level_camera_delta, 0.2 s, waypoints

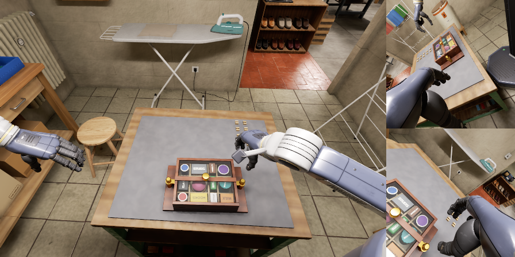R 162 497 332, -1 100 5, -19 -5 98, 59, tips 15 10 125, 24 84 125, 6 84 125, -10 40 66, -21 39 59. L -397 487 284, 0 100 0, -100 0 -6, 96, tips 15 12 123, 21 -106 124, 4 -106 125, -13 -107 122, -28 -104 102. Base. Camera 698, 0 74 67, 100 0 0

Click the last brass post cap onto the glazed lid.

done
